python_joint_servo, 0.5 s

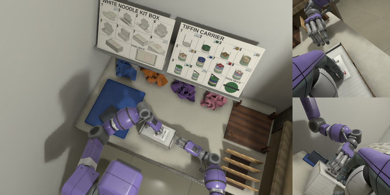R joints 75 51 -70 71 -17 62 67, 513 -146 871, 13 71 -69, 5 69 72, 20, tips 15 29 124, 21 64 125, 4 64 125, -12 64 122. L joints 83 21 -50 78 77 -90 -46, 521 45 881, -8 16 -98, 3 99 16, 60, tips 15 -9 124, 21 -84 126, 4 -84 125, -12 -85 121. Torso joints 418. Base. Camera 157 -100 2332, 35 17 -92, 43 -90 -1
right.servo_j([1.316, 0.889, -1.215, 1.236, -0.301, 1.090, 1.172])
right.gripper.move(0.020)
right.move_thumb(0.015, 0.029, 0.124)
right.move_index(0.021, 0.064, 0.125)
right.move_middle(0.004, 0.064, 0.125)
right.move_ring(-0.012, 0.064, 0.122)
left.servo_j([1.453, 0.370, -0.878, 1.368, 1.339, -1.565, -0.802])
left.gripper.move(0.060)
left.move_thumb(0.015, -0.009, 0.124)
left.move_index(0.021, -0.084, 0.126)
left.move_middle(0.004, -0.084, 0.125)
left.move_ring(-0.012, -0.085, 0.121)
torso.move(0.418)
base.move(0.000, 0.000, 0.000)

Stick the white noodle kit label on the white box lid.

right.servo_j([1.358, 0.782, -1.277, 1.085, -0.374, 1.160, 1.212])
right.move_middle(0.004, 0.063, 0.125)
left.servo_j([1.454, 0.365, -0.889, 1.349, 1.328, -1.569, -0.803])
left.gripper.move(0.063)
left.move_index(0.022, -0.084, 0.126)
left.move_middle(0.003, -0.090, 0.128)
left.move_ring(-0.012, -0.086, 0.121)
